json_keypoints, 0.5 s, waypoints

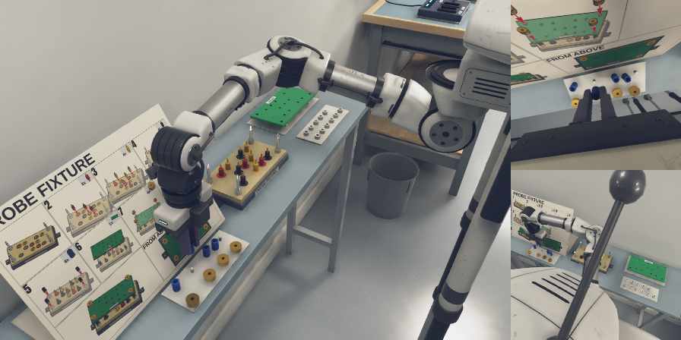R 590 444 78, 1 0 -100, 1 -100 0, 15. Base. Camera 176 874 710, 41 -67 -61, -86 -51 -1
{"arm": {"points": [588.8, 443.2, 197.9, 589.4, 461.0, 78.0, 589.6, 426.1, 77.9]}, "base": [0.0, 0.0, 0.000]}

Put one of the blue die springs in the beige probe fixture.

{"arm": {"points": [635.0, 255.6, 245.4, 635.3, 265.7, 125.4, 635.4, 245.7, 125.4]}, "base": [-0.1, 0.2, 0.000]}
